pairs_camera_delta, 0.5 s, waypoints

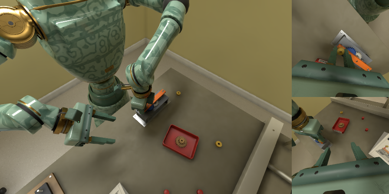R -113 105 430, 77 30 57, 11 81 -58, 66. L -13 51 574, 2 58 82, 29 -78 55, 21. Base. Camera 588, 0 -58 -82

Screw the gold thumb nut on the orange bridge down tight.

R: position x=+0 y=+1 z=+0 | L: position x=-2 y=+2 z=+0 rotation rx=+1.1 ry=+27.4 rz=+39.5 grip=-5
